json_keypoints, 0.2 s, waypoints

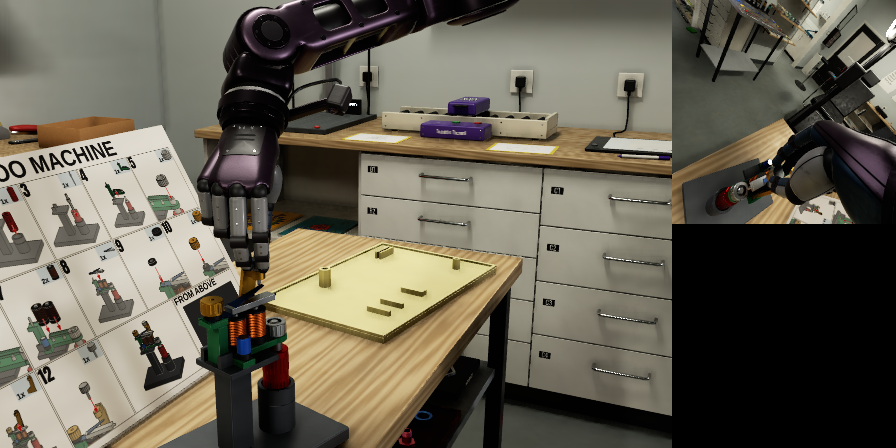R 595 35 195, 0 0 -100, 17 99 0, 9, tips 13 29 104, 20 51 105, 5 50 105, -8 34 53, -18 33 48. Base. Camera 551 677 402, -4 -96 -27, -100 4 0
{"arm": {"points": [595.3, 34.6, 314.5, 592.7, 20.6, 194.5, 597.6, 49.2, 194.6], "thumb": [13.0, 28.6, 104.0], "index": [19.9, 50.6, 105.1], "middle": [5.2, 49.8, 104.7], "ring": [-8.2, 34.1, 53.3], "little": [-17.9, 32.9, 48.2]}, "base": [0.0, 0.0, 0.000]}

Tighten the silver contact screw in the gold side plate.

{"arm": {"points": [596.3, 35.7, 314.9, 592.7, 25.7, 194.9, 599.2, 44.6, 194.8], "thumb": [13.9, 39.1, 100.5], "index": [19.0, 45.0, 103.2], "middle": [5.2, 45.5, 103.0], "ring": [-8.2, 34.0, 51.3], "little": [-16.9, 32.9, 47.0]}, "base": [0.2, 0.0, 0.000]}
